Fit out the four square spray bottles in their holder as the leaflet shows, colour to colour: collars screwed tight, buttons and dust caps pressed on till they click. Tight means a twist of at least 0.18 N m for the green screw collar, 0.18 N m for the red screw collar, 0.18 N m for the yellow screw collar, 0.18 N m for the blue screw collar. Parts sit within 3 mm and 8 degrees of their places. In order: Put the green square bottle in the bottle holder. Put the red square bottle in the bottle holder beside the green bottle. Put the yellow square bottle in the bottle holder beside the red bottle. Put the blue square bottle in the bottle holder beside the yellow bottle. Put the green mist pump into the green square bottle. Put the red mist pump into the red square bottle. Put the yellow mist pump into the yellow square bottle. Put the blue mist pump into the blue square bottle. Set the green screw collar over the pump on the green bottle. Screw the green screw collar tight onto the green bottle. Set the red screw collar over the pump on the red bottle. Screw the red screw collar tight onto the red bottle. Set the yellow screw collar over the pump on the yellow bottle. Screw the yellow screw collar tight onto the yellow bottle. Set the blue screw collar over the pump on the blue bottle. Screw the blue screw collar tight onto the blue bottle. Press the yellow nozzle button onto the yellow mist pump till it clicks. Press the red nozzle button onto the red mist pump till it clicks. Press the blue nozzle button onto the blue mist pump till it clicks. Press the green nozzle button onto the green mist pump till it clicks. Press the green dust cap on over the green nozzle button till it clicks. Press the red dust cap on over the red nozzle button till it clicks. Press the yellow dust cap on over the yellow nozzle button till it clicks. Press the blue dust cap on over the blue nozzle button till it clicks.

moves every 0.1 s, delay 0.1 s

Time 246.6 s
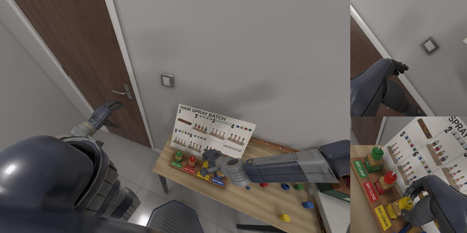C548 R547656303498600496492504600022t514529624i524566625m506565625r490542556l478542551e609550272 L432609347526571566474571434096t515512623i521394624m504394625r487393622l472396602e457634257

R498500499500554500500e479544517
R498500499500555500500e473541517
R498500499500555500500
R498500499500550499500e474535509
R498500499500530499500
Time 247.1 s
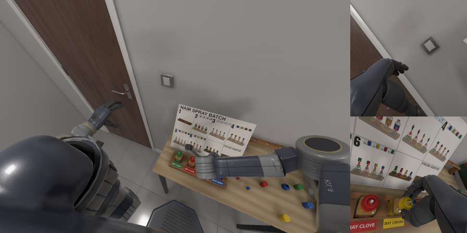C548 R547656303496600499581504558022t514529624i524566625m506565625r490543556l478542551e600574278 L433609347526571566474571434096t515512623i521394624m504394625r487393622l472396602e458634257

Rt505519494m500493497
Rt505516496i498490498m500494498
Rt505518495i498489497m500493497
R500500500501501501500t503513496i498492498m500495498
R500500500500504500500t500504499i500497499m500498499
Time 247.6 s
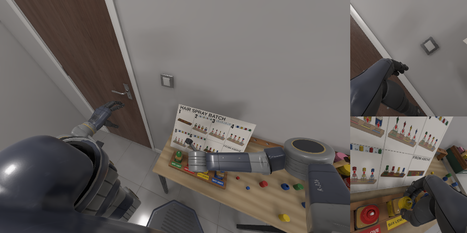C548 R546656303496600500590503544022t516529624i524567626m506565624r490543556l478542551e595580280 L432610347526571566474571434096t515512623i521394624m504394625r487393622l472396602e458634257

R500500500500503500500t499499500i500501500m500501500
R499500500500486500500t500498500i500502500m500502500
R500500500500467501500t500497500i500503500m500504500e515478497
R501500500500454501500t500496500i500504500m500505500
R502499499500449500500t500495500i500504500m500506501r500499502l500499501e526464488
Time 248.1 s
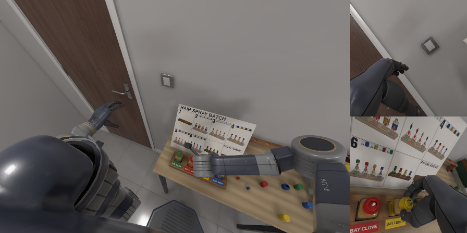C548 R546656303496600498573504568029t515525624i524570625m506569624r490543556l478542551e598575279 L433609347526571566474571434096t515512623i521394624m504394625r487393622l472396602e458634257

R501499498501448500500r500498506l501498505e524460486
R500499499500447501500t500497500r500499504l500498504
R500499499500447500500r500497504l501499506
R501499499501447500500r500498504
R501499499500447501500l501500504e503464491
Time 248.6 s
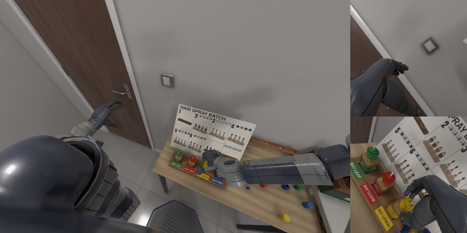C548 R547656303500600496482504598038t515521624i524573626m506574625r490540562l478539557e611555271 L433609347526571566474571434096t515512623i521394624m504394625r487393622l472396602e457634257

R500499500500447501500
R500499501500447501500r500501501
R500499500500447501500r500501501
R500499500500447501500r500501501e485498513
R499499500500447500500e492513511
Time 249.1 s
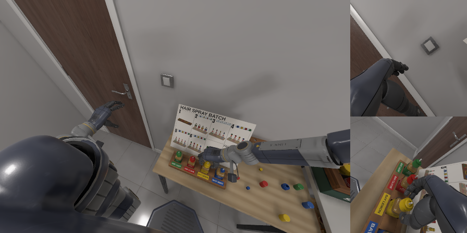C548 R547656303503600497407503536038t515520624i524573626m506574625r490540565l479540560e607541271 L433609347526571566474571434096t515512623i521394624m504394625r487393622l472396602e458634257

R498500500500447500500r500500501e498528509
R500501500500448500500e499537508
R501500500499448500500e490537513
R501499500499453499500e481527517
R499499500500472499500
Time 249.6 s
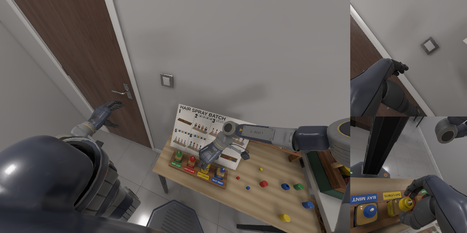C548 R547656304504600501419503441038t515520624i524573626m506574625r490540566l479540560e604555277 L432609347526571566474571434096t515512623i521394624m504394625r487393622l472396602e457634257

R498500499500491500500
hold
hold
R500499499500502500500t500504500i500494500m500495500
R500500500500504500500t500511500i500488500m500488500
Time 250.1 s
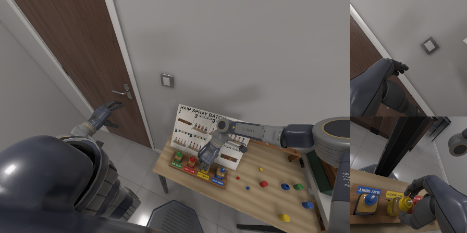C548 R547656304504600501429503429038t515521624i524573626m506573625r490540566l479540560e600558280 L432609347526571566474571434096t515512623i521394624m504394625r487393622l472396602e458634257

R499500499500505500500m500488500
R499499498500505500500t500505501i499499500m500494500
R500499499500507500500t501503499i499496499m500499499
R500500499500512500500t502512496i498492497m500495497r500500498l500500498
R500500499501528500500t502520493i498488496m499491495r500500497
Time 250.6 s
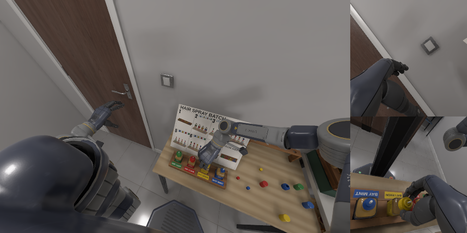C548 R547656304504600500422503438024t514526625i524566626m506565626r490540566l479540560e602557279 L433609347526571566474571434096t515512623i521394624m504394625r487393622l472396602e458634257

R500499499501545500500t503521493i498488496m499490495r500500497l501500497
R501499498500553500500t503521494i498488497r500500497
R501499498500555500500m500491497r500500497l501500498
R500499499501555501500r500500497l500500498
R499499499501552501500r500500497l500500498
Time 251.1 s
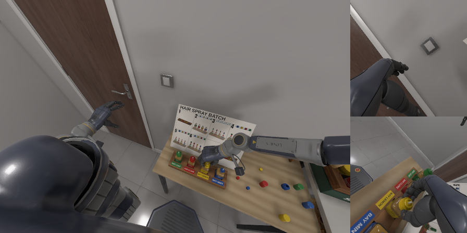C548 R546657304504600497402504522021t513527624i524564626m506563625r490540561l479540556e612551269 L432609347526571566474571434096t515512623i521394624m504394625r487393622l472396602e457634257

R499499499501540500500
R498499499501528500500i498488496r500501497l500501498
R499499500500522500500e489494508
R500499499500520500500e494499505
R501500498500520499500t505521493r499501499l500501498e498503503
